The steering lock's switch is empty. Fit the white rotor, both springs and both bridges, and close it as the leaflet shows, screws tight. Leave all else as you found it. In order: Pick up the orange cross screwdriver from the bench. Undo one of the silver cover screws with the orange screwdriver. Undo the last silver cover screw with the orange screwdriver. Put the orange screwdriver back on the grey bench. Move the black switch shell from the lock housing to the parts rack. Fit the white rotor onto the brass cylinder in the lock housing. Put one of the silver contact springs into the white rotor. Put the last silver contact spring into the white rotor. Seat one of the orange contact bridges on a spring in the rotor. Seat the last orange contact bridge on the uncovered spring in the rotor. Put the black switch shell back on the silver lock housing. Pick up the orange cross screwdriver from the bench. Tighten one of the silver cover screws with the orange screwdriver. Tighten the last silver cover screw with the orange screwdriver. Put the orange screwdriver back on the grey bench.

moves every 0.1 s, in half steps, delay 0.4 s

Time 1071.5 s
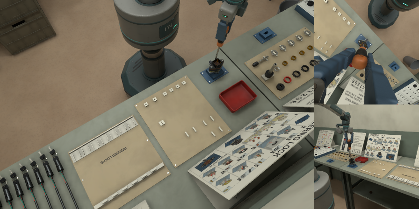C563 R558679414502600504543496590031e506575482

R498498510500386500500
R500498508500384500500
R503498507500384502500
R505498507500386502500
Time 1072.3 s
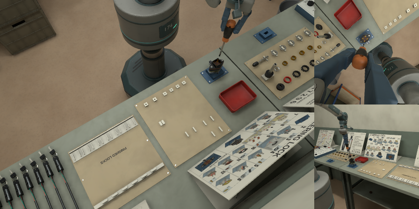C563 R558679418496600501404496527031e506574484

R498496502500496498500
R498496502
hold
hold
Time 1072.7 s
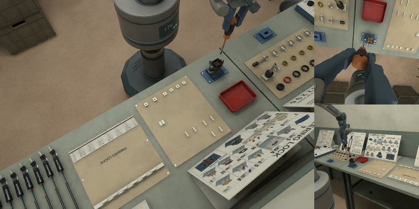C563 R560679419496600498409495458031e506574485

R498498502500498500500
hold
hold
hold
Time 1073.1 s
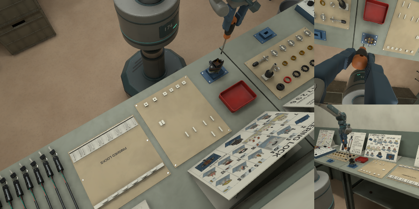C563 R560679419497600498410496456031e506574485

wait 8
R503500484
R508504469
R508508471502502502500
R503510484
hold
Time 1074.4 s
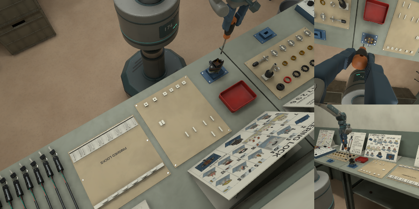C563 R560679419497600498410496456031e506574485

hold
R500496502
hold
hold
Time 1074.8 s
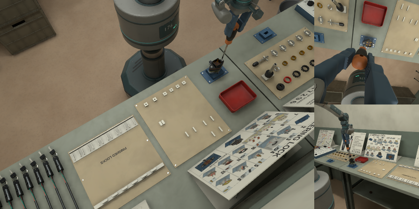C563 R561681413495600499410495456031e510576480

R498498502
R498500502
R500504502
R500506502
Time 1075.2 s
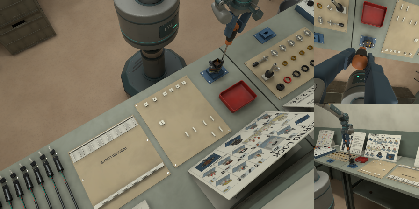C563 R561681413496600499410495456031e510576480

R500508502
R498498502
R498496502
hold
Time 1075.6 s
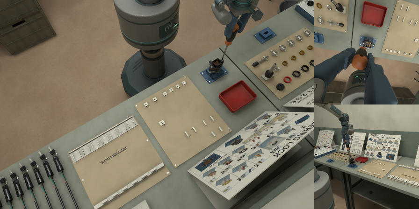C563 R561682413496600499410495456031e510576480

hold
hold
hold
hold
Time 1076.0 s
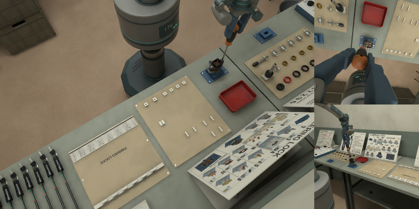C563 R561682413496600499410496456031e510576480

R498500502
R497502504500508500500
R497502507500548500500
R498500512498592500500
R500500512498614500500
R502502513500618500500
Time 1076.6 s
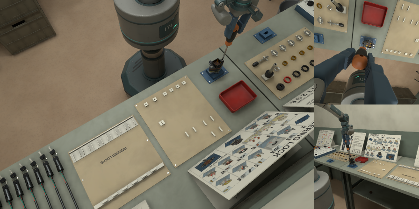C563 R561682413496600499410496457031e510576480

R504502511500618500500
R504502509500618500500
R507502507498618500500
R507502505498618500500
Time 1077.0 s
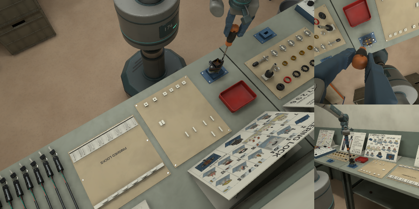C563 R561683415496600501403496523031e510576480

R507502503498620500500
R508502502500620500500
R508502500500618500500
R507502497498618500500
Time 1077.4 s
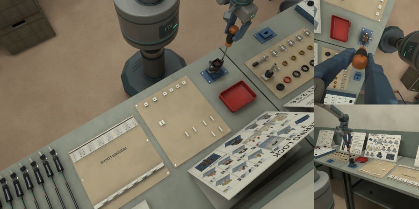C563 R563683416498600503457496590031e510576480

R505502495498618500500
R503500493498618500500
R502502492498618500500
R500502492498618500500
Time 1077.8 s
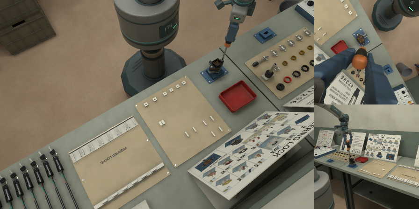C563 R565683416502600503543496590031e510576480

R498502491498618500500
R496502491500618500500
R493500493498618500500
R491500494498618500500
